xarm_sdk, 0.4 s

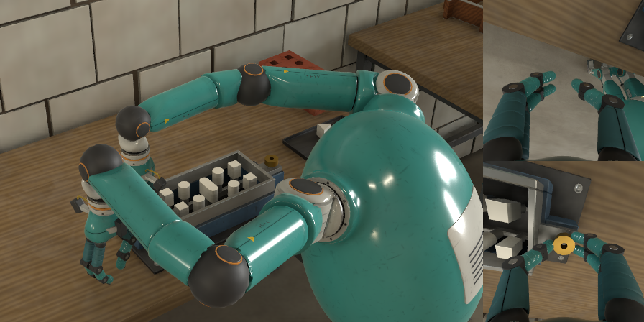R 466 213 940, 0 0 -100, 15 99 0, 26, tips 0 -22 146, 12 20 147, -12 21 147. L 347 459 1029, -1 0 -100, -15 -99 0, 24, tips 0 21 146, 12 -20 146, -12 -20 147. Base. Camera -391 1312 2059, 39 -72 -58, -87 -49 2
right.set_servo_cartesian([466.1, 212.7, 940.1, -179.8, 0.0, 171.2])
right.set_gripper_position(173)
right.move_thumb(0.0, -22.3, 145.7)
right.move_index(11.5, 19.6, 146.6)
right.move_middle(-11.5, 21.3, 146.7)
left.set_servo_cartesian([346.9, 459.1, 1029.1, 179.8, 0.4, -8.9])
left.set_gripper_position(160)
left.move_thumb(0.0, 20.9, 145.7)
left.move_index(11.5, -19.9, 146.4)
left.move_middle(-11.5, -19.9, 146.5)
base.move(0.0, 0.0, 0.0)

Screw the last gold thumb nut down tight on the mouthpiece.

right.set_servo_cartesian([466.1, 212.7, 940.8, -179.8, 0.0, 171.2])
right.set_gripper_position(245)
right.move_thumb(0.0, -28.0, 145.8)
right.move_index(11.5, 25.9, 146.7)
right.move_middle(-11.5, 26.6, 146.7)
left.set_servo_cartesian([346.5, 459.0, 1029.1, 179.8, 0.4, -8.9])
left.move_thumb(0.0, 20.6, 144.9)
left.move_index(11.5, -20.7, 145.8)
left.move_middle(-11.5, -20.8, 145.9)
